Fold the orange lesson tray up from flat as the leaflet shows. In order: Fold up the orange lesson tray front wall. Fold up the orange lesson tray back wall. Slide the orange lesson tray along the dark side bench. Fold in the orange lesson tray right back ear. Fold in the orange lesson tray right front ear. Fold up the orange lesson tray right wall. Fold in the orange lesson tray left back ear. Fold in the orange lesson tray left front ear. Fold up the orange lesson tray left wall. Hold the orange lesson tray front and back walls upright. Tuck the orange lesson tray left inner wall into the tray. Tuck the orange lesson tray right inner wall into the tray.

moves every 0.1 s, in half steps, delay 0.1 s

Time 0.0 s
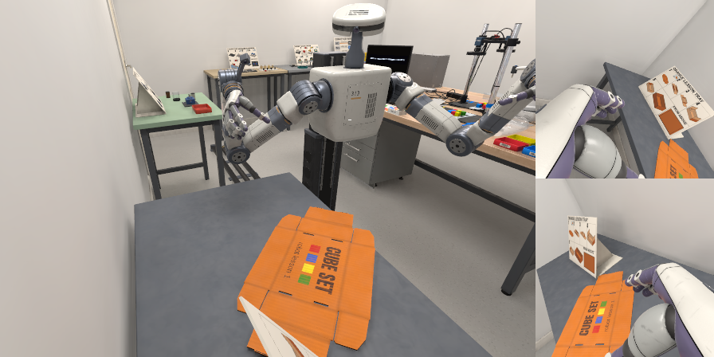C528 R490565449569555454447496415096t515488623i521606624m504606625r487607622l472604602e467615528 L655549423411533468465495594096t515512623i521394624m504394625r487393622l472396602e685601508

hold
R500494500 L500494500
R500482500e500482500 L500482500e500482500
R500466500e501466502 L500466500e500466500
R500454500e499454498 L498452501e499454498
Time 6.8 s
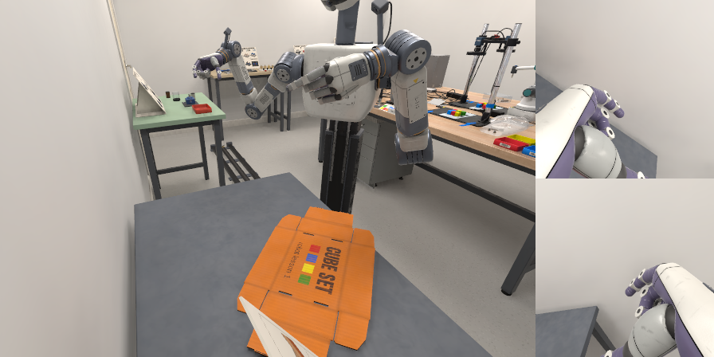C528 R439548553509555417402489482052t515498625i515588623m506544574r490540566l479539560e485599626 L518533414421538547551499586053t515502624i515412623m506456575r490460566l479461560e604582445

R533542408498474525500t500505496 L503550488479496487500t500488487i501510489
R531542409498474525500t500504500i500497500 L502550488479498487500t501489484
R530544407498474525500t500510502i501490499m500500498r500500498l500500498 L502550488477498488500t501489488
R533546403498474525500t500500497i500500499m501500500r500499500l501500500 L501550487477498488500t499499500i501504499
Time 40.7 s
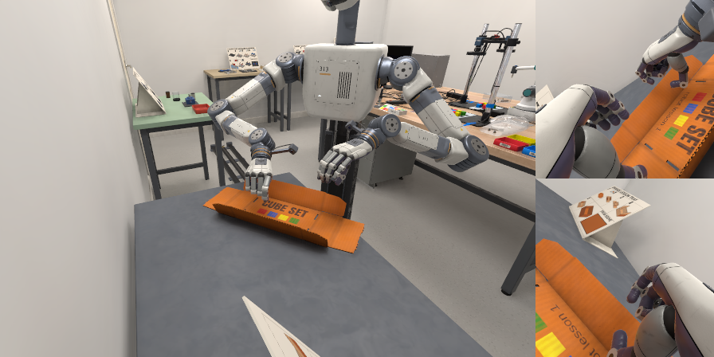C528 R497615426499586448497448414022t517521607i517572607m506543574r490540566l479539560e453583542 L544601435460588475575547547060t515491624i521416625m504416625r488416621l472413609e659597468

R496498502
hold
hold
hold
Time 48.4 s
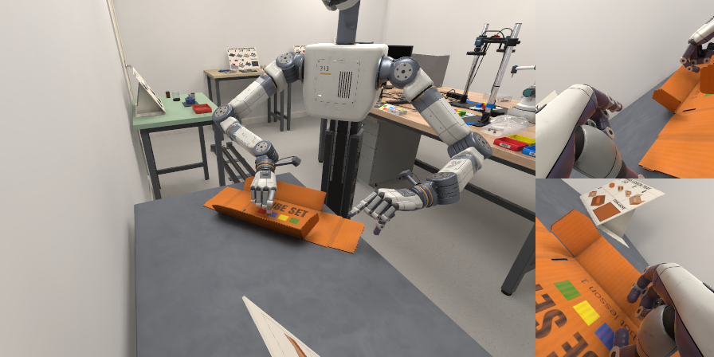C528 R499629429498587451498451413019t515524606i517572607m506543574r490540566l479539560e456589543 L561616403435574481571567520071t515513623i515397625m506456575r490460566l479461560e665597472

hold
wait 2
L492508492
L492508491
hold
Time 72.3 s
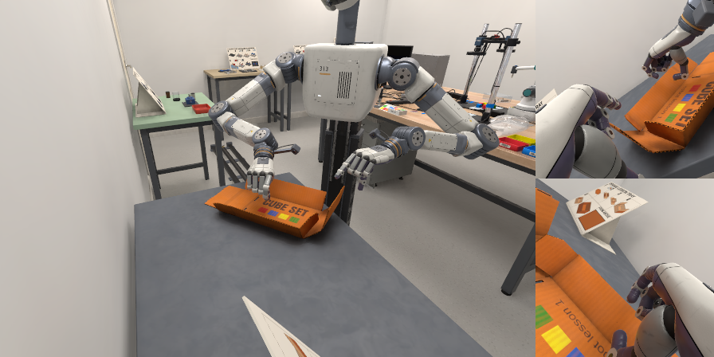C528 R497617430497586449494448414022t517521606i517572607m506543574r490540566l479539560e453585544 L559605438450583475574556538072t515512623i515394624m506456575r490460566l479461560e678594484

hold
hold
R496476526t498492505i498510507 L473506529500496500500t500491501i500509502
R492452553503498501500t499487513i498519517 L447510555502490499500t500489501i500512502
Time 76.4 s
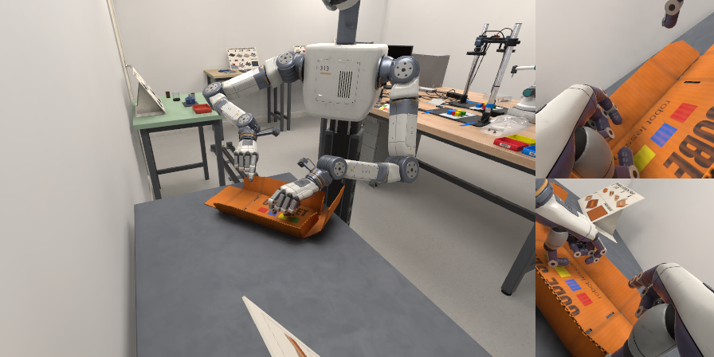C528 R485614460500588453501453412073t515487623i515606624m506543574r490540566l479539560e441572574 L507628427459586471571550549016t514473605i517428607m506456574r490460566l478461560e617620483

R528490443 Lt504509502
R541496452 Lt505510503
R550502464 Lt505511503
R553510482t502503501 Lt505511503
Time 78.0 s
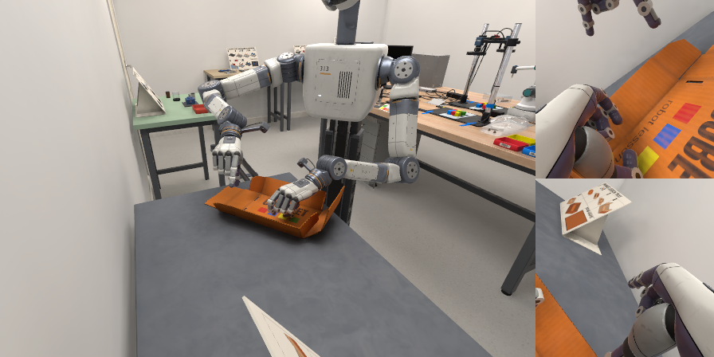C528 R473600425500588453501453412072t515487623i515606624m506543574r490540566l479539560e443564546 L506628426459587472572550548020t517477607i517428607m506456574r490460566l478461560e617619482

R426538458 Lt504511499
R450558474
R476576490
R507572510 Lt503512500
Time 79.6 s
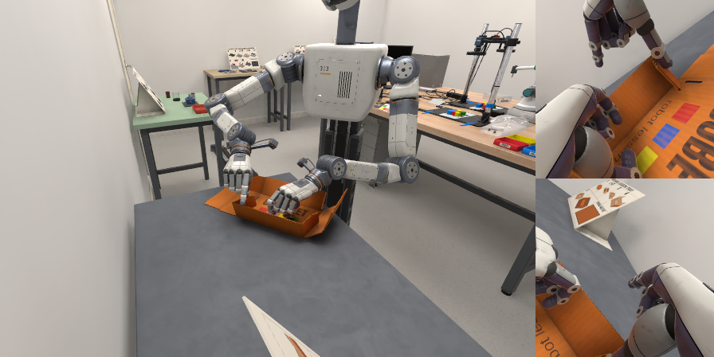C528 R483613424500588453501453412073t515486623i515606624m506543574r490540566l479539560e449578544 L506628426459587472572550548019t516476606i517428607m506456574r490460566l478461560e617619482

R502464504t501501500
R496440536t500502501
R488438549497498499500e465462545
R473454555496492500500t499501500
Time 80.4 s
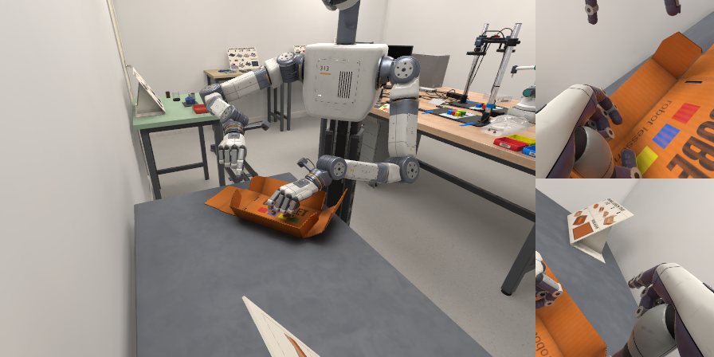C528 R476599438503585447507447415072t516488623i515606624m506543574r490540566l479539560e441569560 L506628426459587472572550549019t516476606i517428607m506456574r490460566l478461560e617619482

R436542564490486498500
R435558558490486498500
R434560554490486496500
R436562553490486496500
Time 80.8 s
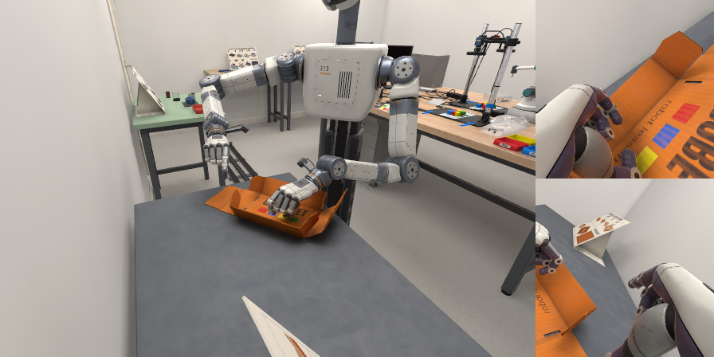C528 R463605453511580441515440422072t515488623i515606624m506543574r490540566l479539560e438562577 L506628426459587472572550548019t516476606i517428607m506456574r490460566l478461560e617619482

R438562554490486498500
R453550542492490497500
R477526518497494497500
R493510499
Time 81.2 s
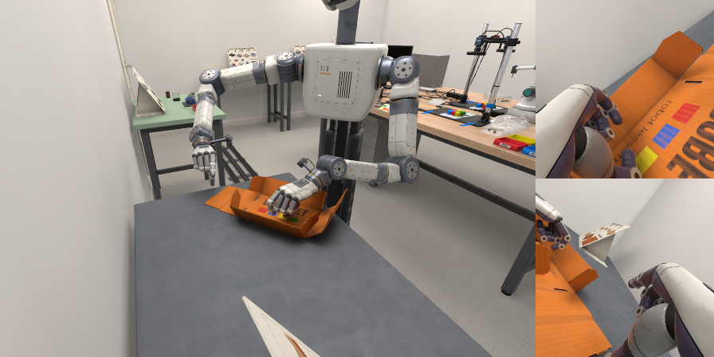C528 R452616464518575436520433428072t515488623i515606624m506543574r490540566l479539560e438559583 L506628426459587472572550548019t516476606i517428607m506456574r490460566l478461560e617619482

hold
hold
hold
hold
R496506491
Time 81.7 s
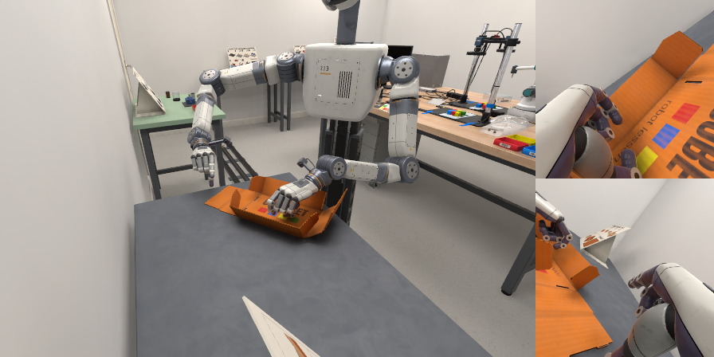C528 R451617465519574436521433429072t515488623i515606624m506543574r490540566l479539560e438559583 L506628426459587472572550548019t516476606i517428607m506456574r490460566l478461560e617619482

R495508489
hold
hold
hold
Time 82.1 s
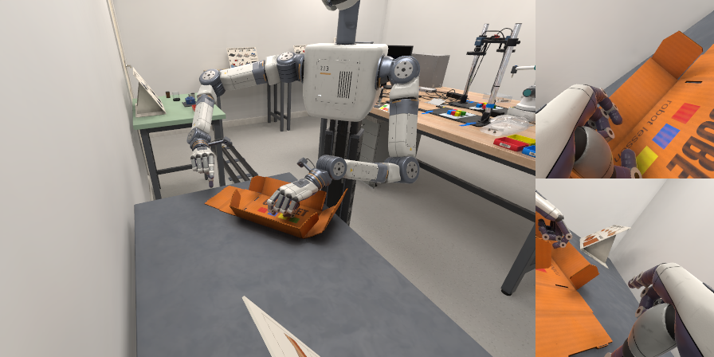C528 R451617464519574436521433429072t515488623i515606624m506543574r490540566l479539560e438559582 L506628426459587472572550549019t516476606i517428607m506456574r490460566l478461560e617619482

R501510491t500509501i500491502
R503514488t500511501i500488502
R505518485500502500500t500513501i500487501
R503520486t500510497i500489494
R505530487t500506498i500496498
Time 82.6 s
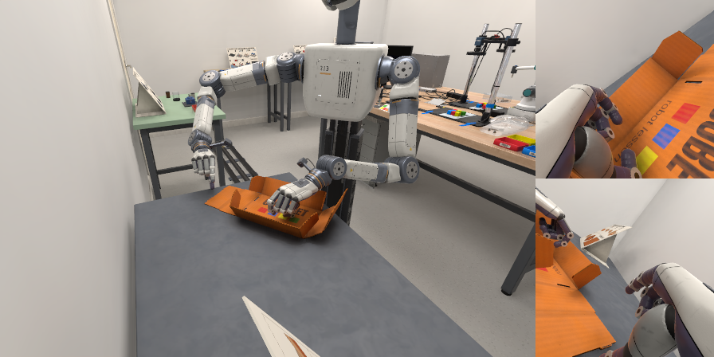C528 R452619463518574435521433429054t516499624i515593626m506543574r490540566l479539560e438561581 L506628426459587472572550549019t516476606i517428607m506456574r490460566l478461560e617619482

R507538486t500504495i500497495
R512532486t500504501i500497501r500500499 L500550500
R515516485t500512502i501487500m500500498r500500498l500500498 L496550502
R519510483502500499500t501496499i500500498m500500501r500501500l500500499 L494550502
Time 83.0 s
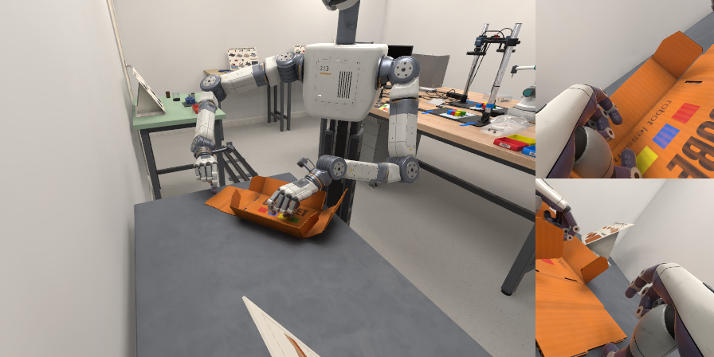C528 R454624461518574435521433429040t515510621i515586621m506543574r490540566l479539560e439565578 L506628426459587472572550548019t516476606i517428607m506456574r490460566l478461560e617619482

R522510480t501495495m500500501r500500501l500500501 L493548503t504511500
R524512475t502493495m500500501l500500501 Lt504511500
R527512478t505498496 Lt506511500
R523510482t507500498
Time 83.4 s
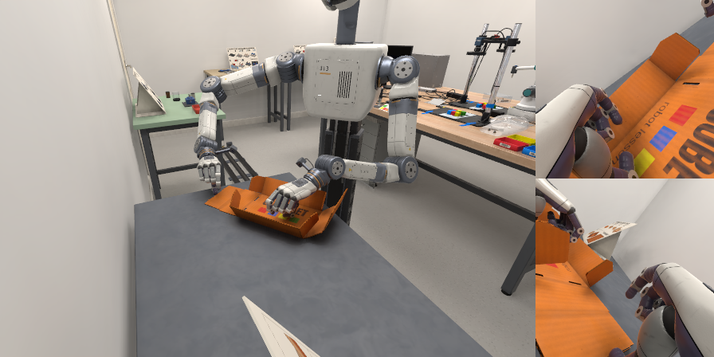C528 R457624459517575436521434428044t507505617i515585619m506543575r490540566l479539560e439566577 L505628427459587471572550548021t513478606i517428607m506456574r490460566l478461560e616619482

R516510482t511502500
Rt515504501
Rt516505501 L499548498
Rt518506501
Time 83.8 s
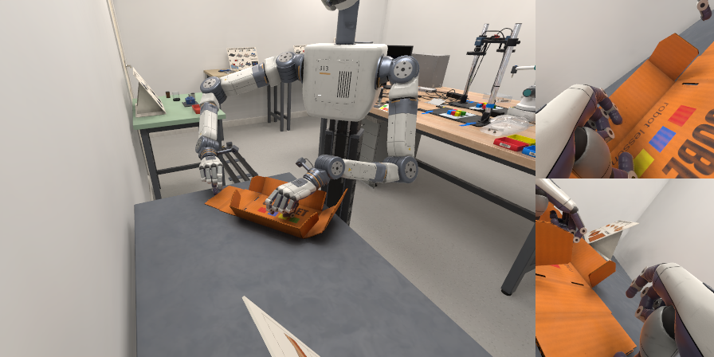C528 R458625459516576437521435427046t504504616i515586619m506543574r490540566l478539560e439566577 L505628427459587471572550548021t512478606i517428607m506456574r490460566l478461560e616619482

R515506483t519506501
R516502482t519506500
Rt518505500
R518502486t517505499
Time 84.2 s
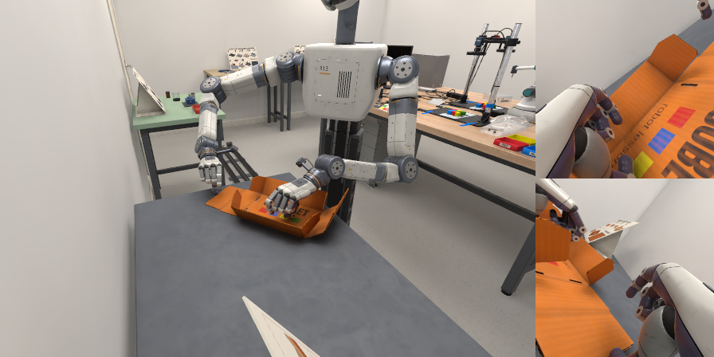C528 R457625459516576437522435427043t509506618i515586619m506543574r490540566l478539560e439566577 L505628427460587471573549548024t510481606i517428607m506456574r490460566l478461560e616619482

R518498486
R520496485 Lt509506500
R522492484t516505499
R522490484
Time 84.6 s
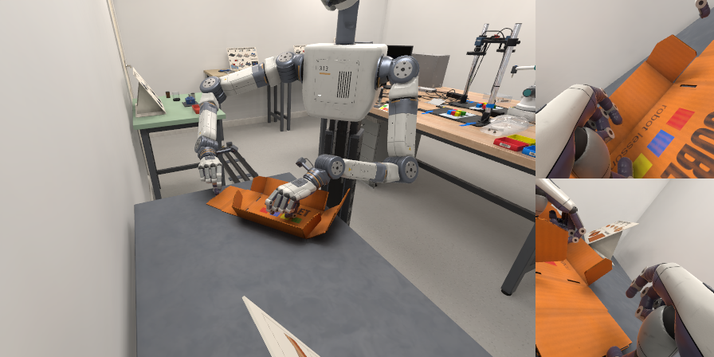C528 R458624459516576436522434428043t511507618i515586619m506543574r490540566l478539560e439566577 L505628427460587471573549548025t509482606i517428607m506456574r490460566l478461560e616619482

R522486484t516505499
R523484484
R524480481
R528478479
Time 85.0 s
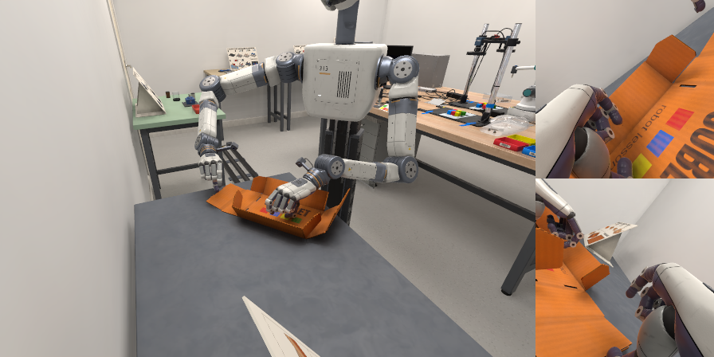C528 R458621458516576436522434428043t510506619i515586619m506543574r490540566l478539560e439565578 L505628427460587471573549548025t509482606i517428607m506456574r490460566l478461560e616619482

R528476479
R526478480
R519492483
hold
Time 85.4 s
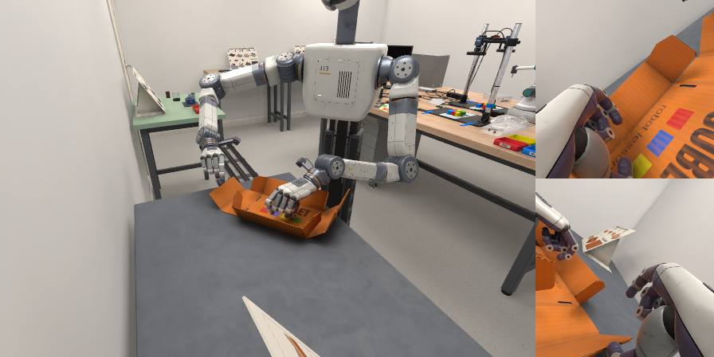C528 R461614457517575436522434428038t514512618i515586619m506543574r490540566l478539560e438562578 L506628427460587471573549548025t509482606i517428607m506456574r490460566l478461560e616619482

Rt509497500
Rt505498500
R499502492t502497503i500504505
R505504481500502500500t499486507i500514506
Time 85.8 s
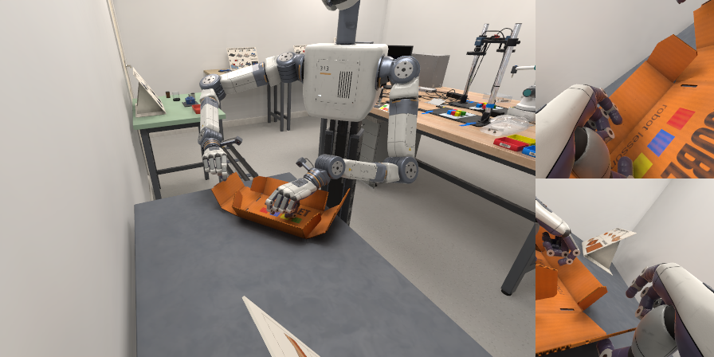C528 R463614456518574436521433429040t526509617i515586619m506543574r490540566l478539560e439564577 L506628427460587471573549548025t510482606i517428607m506456574r490460566l478461560e616619482

R510506467500504500500t495481505i500515504
R515512463t496485502
R517516464501504497500t499494500i500506499
R520510465
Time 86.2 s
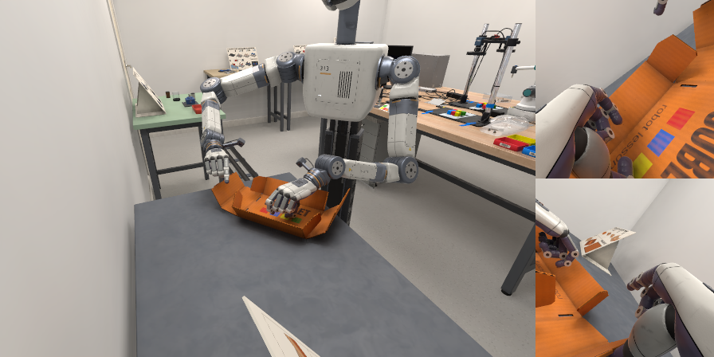C528 R466615451517574435520433428070t521488623i515603625m506543574r490540566l478539560e440569573 L506628427460587471573549548025t510482606i517428607m506456574r490460566l478461560e616619482

R525502466t499501500
R525488468500500500500t497502500
R530480468
R535472465t502510503
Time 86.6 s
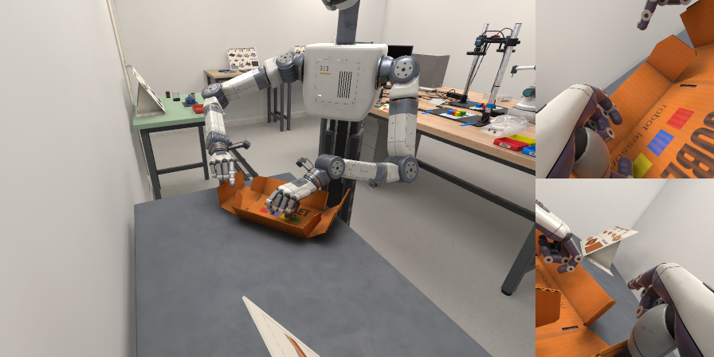C528 R470614446517575436519434428078t516481620i515604624m506543574r490540566l478539560e441572570 L506628427460587471573549548025t509482606i517428607m506456574r490460566l478461560e616619482

R541474463t504510503
R548482460t506510503
R551494457t507510504
R552510458t507510503
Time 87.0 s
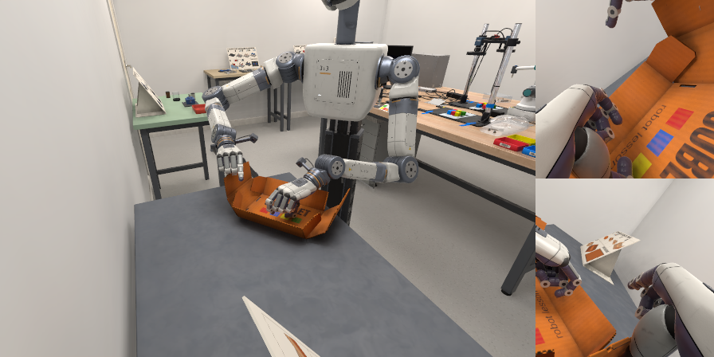C528 R478606441516575436520434428073t512485622i515604624m506543574r490541565l478539560e443575566 L506628427460587471573549547024t509481606i517428607m506456574r490460566l478461560e616619482

R538520467t507511503
R495516498
R452506529501502497500
R430498551501504497500r500498501
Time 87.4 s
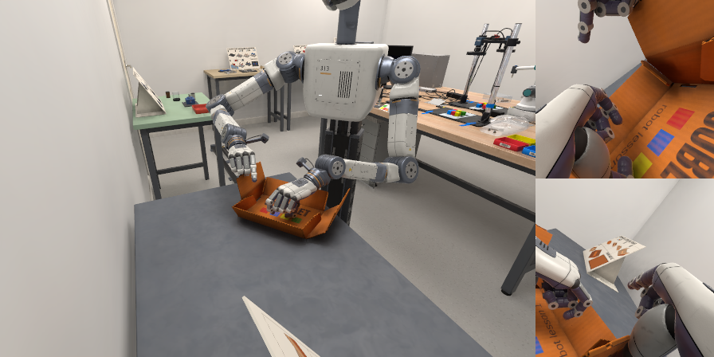C528 R485605437516575436520434428067t518492624i515604624m506543574r490541566l478539560e446582563 L506628427460587471573549548024t510481606i517428607m506456574r490460566l478461560e616619482

R433494561504508498500t500501500
R449494563506508499500t499499499
R465496565506510499500t497494499r500501500 L499542498
R497502569508510499500t496493499 L504510494
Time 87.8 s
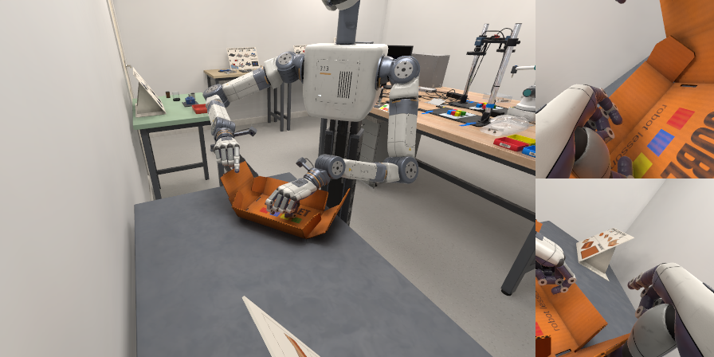C528 R473603451513576437517435426063t519496624i515604624m506543574r490539567l478539560e441573577 L506628427460587471573549548024t510481606i517428607m506456574r490460566l478461560e616619482

R523508575509510501500t497494499 L509474492501496506500
R537508578510512502500 L509442492502494506500t507506500
R543504582508512503500 L511426495503492501500t501498499e490490481
R544504583507512501500 L509440501508488492500t499494499e482482468
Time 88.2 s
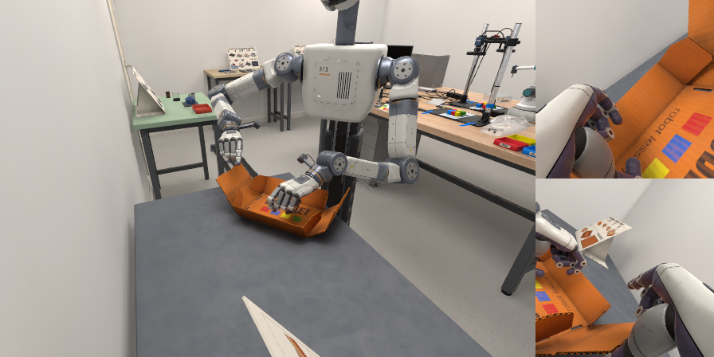C528 R475604466508580440510440421071t515488623i515604624m506543574r490540567l478539560e445576594 L507623425460588473572548550029t518486608i517428607m506456574r490460566l478461560e616618481

R541506576509510501500 L506458499513484486500t498493499e477474460
R524506546506506499500 L504470500516482482500e472468455
R509504516 L506474499517480480500e469464452
L506474499517480480500e466460451
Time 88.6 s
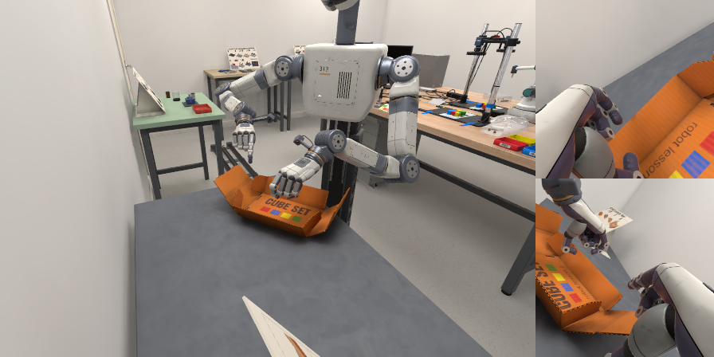C528 R483604482503583444505444417071t515488623i515604624m506543574r490540567l478539560e450576606 L509613426471593477569537562023t517480607i517428607m506456574r490460566l478461560e612613473

L504476500517482480500e468458455
L504486498512488486500e479472470
L502496499
hold
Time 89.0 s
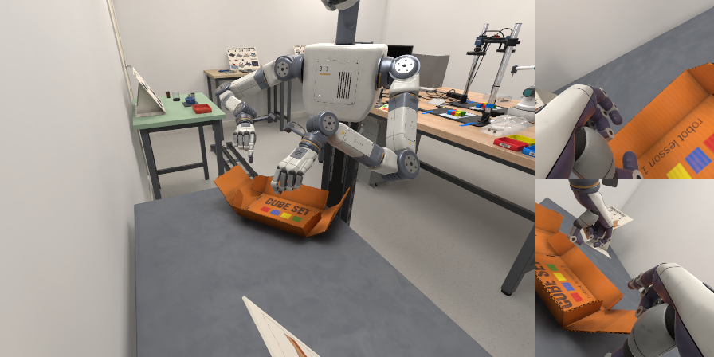C528 R483605482503583444505444417071t515488623i515604624m506543574r490540567l478539560e450576606 L511608426486598485565521573022t517479606i517428607m506456574r490460566l478461560e606606464

hold
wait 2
R501500502
R502500504 L500500500
R502500506
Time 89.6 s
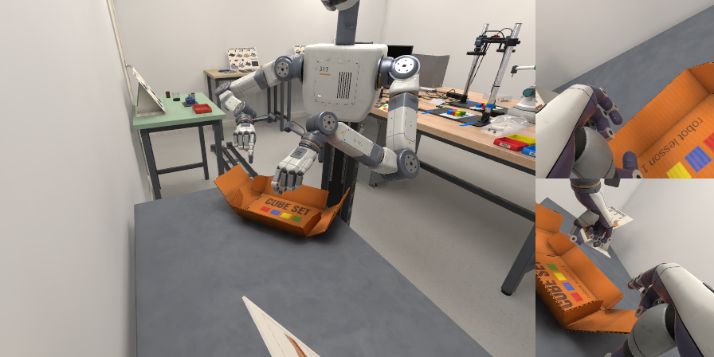C528 R484605482503583444505444417071t515488623i515604624m506543574r490540567l478539560e450576606 L511608426486598485565520574022t517479606i517428607m506456574r490460566l478461560e605606464

hold
hold
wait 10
Lt500501502i500496502m500500501
Lt500511511i499482507m499495515r500499505l501501501
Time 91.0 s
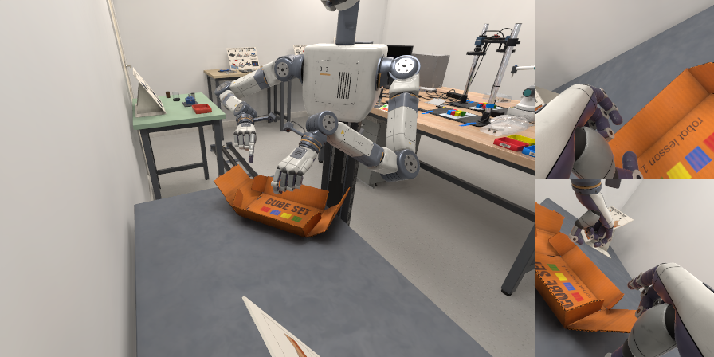C528 R484605483503583444505444417071t515488623i515604624m506543574r490540567l478539560e450576607 L511608426486598485565520574022t517479607i517428607m506456574r490460566l478461560e605606464

Lt500529514i501462506m498470536r498488532l501499519
Lt499545505i503455500m498440537r496452548l496476542
Lt496543491i505466493m499428518r496421533l490436536
Lt497529486i504481493m500442497r498425505l487419504
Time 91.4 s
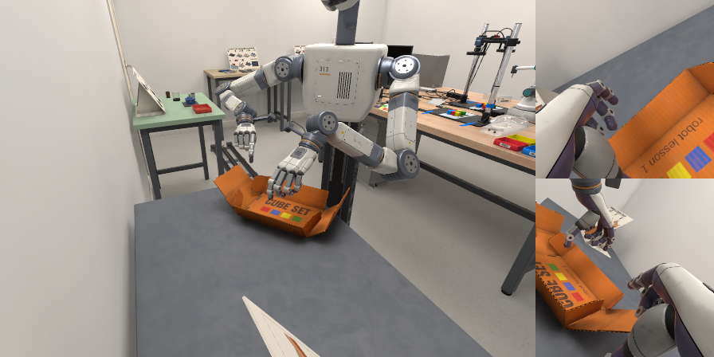C528 R484605483503583444505444417071t515488623i515604624m506543574r490540567l478539560e450576607 L511608426486598485565520574096t516516620i518383613m504413616r487432611l477450595e605606464

Lt499512490i502491495r502457490l495441482
Lt501504496i501496498r502483491l500477485
Rt500501500i500499500 Lt501501498l502493492
R519512514503500501500t500511501i500488501 L499502498507496495500l501497496e492488491
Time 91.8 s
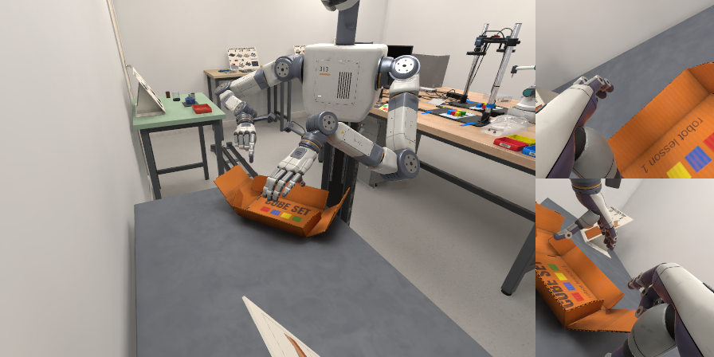C528 R484605483503583444505444417071t515488623i515604624m506543574r490540567l478539560e450576607 L511608426486598485565520574096t515536607i521370607m504370608r487371605l469378587e605606464

R549530534507500501500t500513501i500488501 L497504497516488487500e478470474
R571544535507498501500t500515501i500490500 L497504497523484484500e468458466
R575546518504498500500t500513500i500491499 L496504495527484482500e466454467
R576544496504500498500t500513500i500490500 L493506494526484480500e465452469
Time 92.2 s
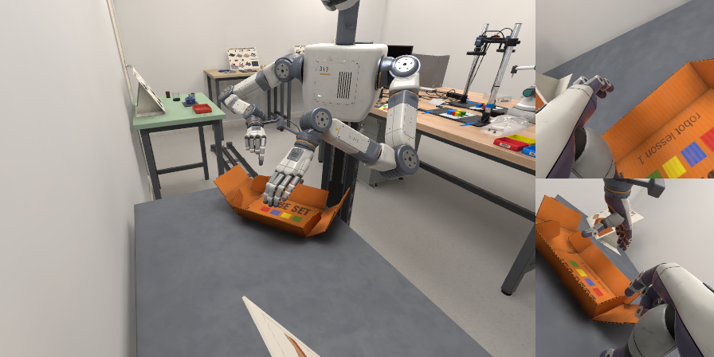C528 R495611488503585447506447415048t515503625i515590626m506543574r490540567l478539560e454581609 L511609426496600497559505581096t515536606i521370607m504370608r488369604l469375584e602601459

R580540473t500513500i500489500e553594456 L493512494524486481500e467454473
R580536457t500511500i500488500e557596439 L496530495522488484500e482464477
R579530447t500509500i500488500e564592431 L500550496521492487500e494478485
R574524438t500508500i500488500e566580424 L503548497516496491500e498492494
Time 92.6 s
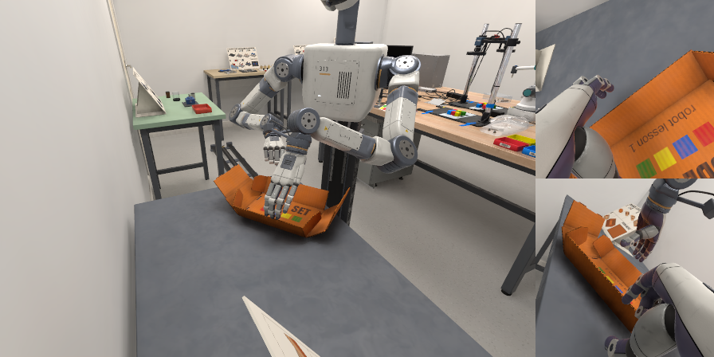C528 R511620482503586448505448415026t515518624i515575626m506543574r490540567l478539560e466601601 L510614425509599515550483585096t515536606i521370607m504370608r488369604l469375583e596591454

R566516431t500509500i501488500e562566415
R539508433t500510500i501488500e540542425 L507504512498500501500e512502497
R504504442500498500500t500511500i500494500e509516440 L520500531496500502500e529508496
R481500450t500502499e489498455 L527502543496500502500e533516501
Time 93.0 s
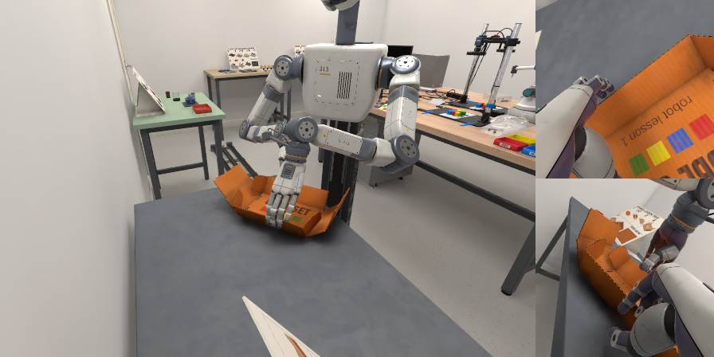C528 R523623468503586449506449414007t515529625i516560626m506543574r490540567l478539560e478615584 L512618427511598519549478585096t515536606i521370607m504370608r488369604l469375583e596590453

R475498452500500500500t501510497i502488496m500500499r500500498l501500499e486494458 L525502548497500503500
R483498464t502520492i504477490m500500497r500500497l501500497 L520510537492500506500
R490498482t504530486i506471484r500500497 L510518519484500509500i500503502
Rt503527487i504477486m500500497r500500497l501500497 L503522507481500510500
